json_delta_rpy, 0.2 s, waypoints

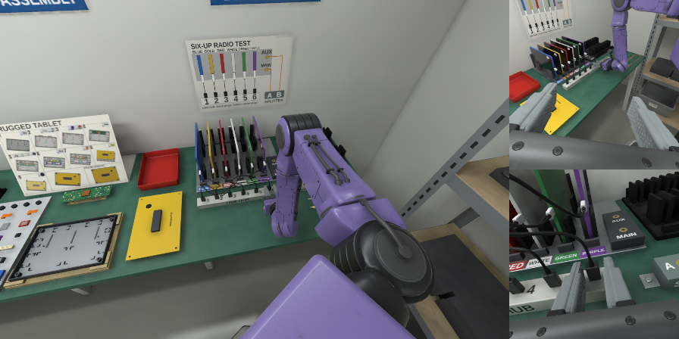R 457 -458 847, 81 -51 -29, -53 -85 0, 27. L 384 216 1186, 13 -95 -30, -98 -8 -18, 94. Base. Head -42 47. Camera 110 -55 1533, 50 -46 -73, -67 -74 0

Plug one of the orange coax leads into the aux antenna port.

{"right": {"position": {"x": -0.5, "y": 0.9, "z": 0.3}, "rotation": {"roll": -0.1, "pitch": 0.3, "yaw": 0.1}}, "left": {"position": {"x": -1.5, "y": 0.9, "z": 0.4}, "rotation": {"roll": -0.1, "pitch": -0.1, "yaw": -0.1}}, "base": {"forward": 0.3, "left": 0.0, "turn_left": 0.0}}
